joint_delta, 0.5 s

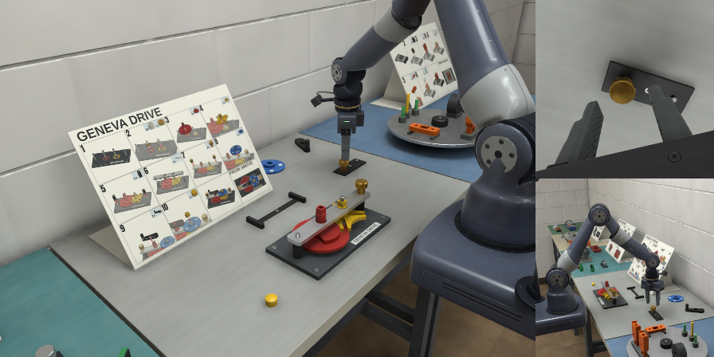R joints 15 42 88 0 50 -50, 504 -123 914, 0 0 -100, 58 -82 0, 47. Torso joints 532. Base. Camera -114 807 1406, 63 -63 -46, -72 -69 -4

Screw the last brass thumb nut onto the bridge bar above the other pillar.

R496527504499469500500 B500500500
